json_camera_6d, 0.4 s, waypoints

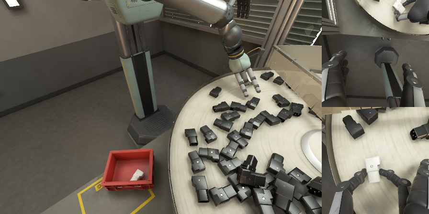R 390 -122 675, 54 63 56, -7 69 -72, 23, tips 0 -27 147, 23 101 130, 0 14 143, -23 103 129. L 350 -429 689, 8 73 68, -81 45 -38, 126, tips 0 76 145, 23 -74 147, 0 -74 147, -23 -74 147. Camera 657, -8 -73 -68
{"right": {"position": [0.390, -0.122, 0.675], "rotation": [0.839, -0.354, -0.413, -0.065, 0.689, -0.722], "gripper": 0.023, "thumb": [0.000, -0.027, 0.147], "index": [0.023, 0.101, 0.130], "middle": [0.000, 0.014, 0.143], "ring": [-0.023, 0.103, 0.129]}, "left": {"position": [0.350, -0.429, 0.689], "rotation": [0.585, 0.520, -0.623, -0.807, 0.451, -0.382], "gripper": 0.126, "thumb": [0.000, 0.076, 0.145], "index": [0.023, -0.074, 0.147], "middle": [0.000, -0.074, 0.147], "ring": [-0.023, -0.074, 0.147]}}

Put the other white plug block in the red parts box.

{"right": {"position": [0.390, -0.126, 0.668], "rotation": [0.840, -0.353, -0.411, -0.067, 0.685, -0.725], "gripper": 0.009, "thumb": [0.000, -0.013, 0.144], "index": [0.023, 0.103, 0.130], "middle": [0.000, -0.002, 0.136], "ring": [-0.023, 0.103, 0.129]}, "left": {"position": [0.351, -0.428, 0.689], "rotation": [0.584, 0.520, -0.623, -0.807, 0.451, -0.381], "gripper": 0.126, "thumb": [0.000, 0.076, 0.145], "index": [0.023, -0.074, 0.147], "middle": [0.000, -0.074, 0.147], "ring": [-0.023, -0.074, 0.147]}}
